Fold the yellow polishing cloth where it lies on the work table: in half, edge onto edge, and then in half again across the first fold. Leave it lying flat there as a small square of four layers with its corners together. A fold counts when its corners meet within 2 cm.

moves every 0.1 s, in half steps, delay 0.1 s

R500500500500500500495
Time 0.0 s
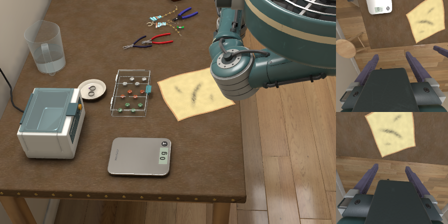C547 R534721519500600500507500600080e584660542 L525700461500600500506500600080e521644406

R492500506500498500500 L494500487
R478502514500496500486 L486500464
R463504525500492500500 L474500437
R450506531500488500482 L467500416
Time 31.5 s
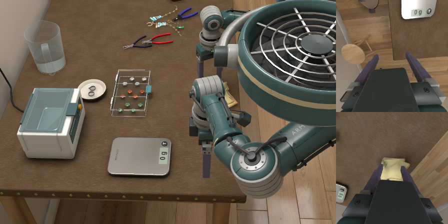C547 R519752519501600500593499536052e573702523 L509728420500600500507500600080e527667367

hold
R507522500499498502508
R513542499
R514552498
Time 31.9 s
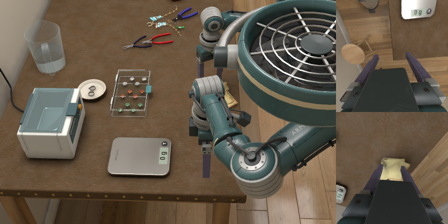C547 R519754519500600500593500537052e574702523 L509728420500600500507500600080e527667367

R506544499
R500534500
R500526500
R498518499
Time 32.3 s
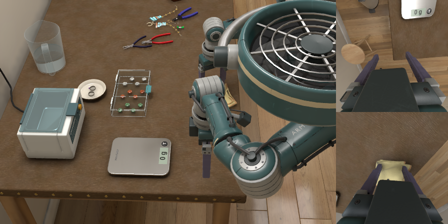C547 R521762519500600500593500537060e576703522 L509728420500600500507500600080e527667367

R500512500
hold
hold
R500496500
R501482498
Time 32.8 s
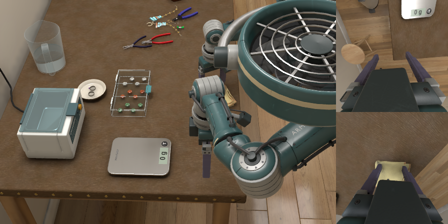C547 R521764519500600500593500537060e576703522 L509728420500600500507500600080e527667367

R504454498
R508428499
R518416496e508490523
R529418491500500500500e512482534
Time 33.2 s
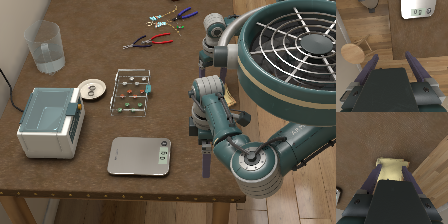C547 R521756518500600500593500537060e577702523 L509728420500600500507500600080e527667367

R538430488e518480540
R541446485e519480536
R537462487e517484527
R530474490e513488519
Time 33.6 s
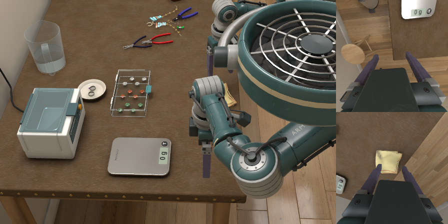C547 R527743517499600500593501537060e580699529 L509728420500600500507500600080e527667367

R516486495e507492510
R507496498
hold
hold
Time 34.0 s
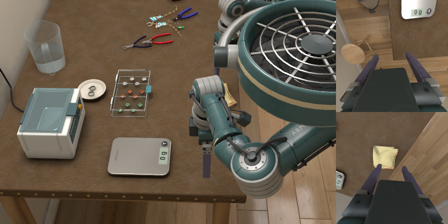C547 R531739515499600500593501537060e582697532 L509728420500600500506500600080e527666367

hold
hold
hold
hold
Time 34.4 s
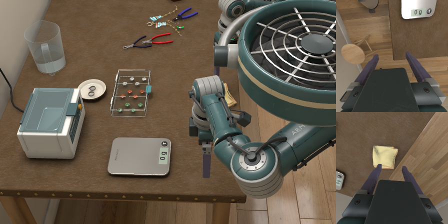C547 R531739515500600500593500537060e582697532 L509728420500600500507500600080e527667367

hold
hold
hold
hold
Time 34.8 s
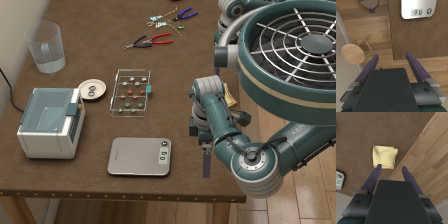C547 R531739515500600500593500537060e582697532 L509728420500600500507500600080e527667367

done
